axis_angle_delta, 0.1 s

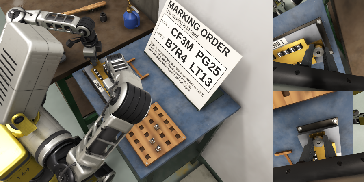R 383 -70 53, 0 0 -100, -97 25 0, 24. L 434 149 51, 0 0 -100, 76 65 0, 24. Base. Camera 52 -487 912, 38 37 -85, 67 -74 -2

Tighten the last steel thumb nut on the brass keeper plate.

right position: 0.1 0.1 0.1; rotation: 0.00 0.00 1.00 0.5; gripper: 3.9
left position: 0.0 0.0 0.0; gripper: 3.9
base: 0.0 0.0 0.0
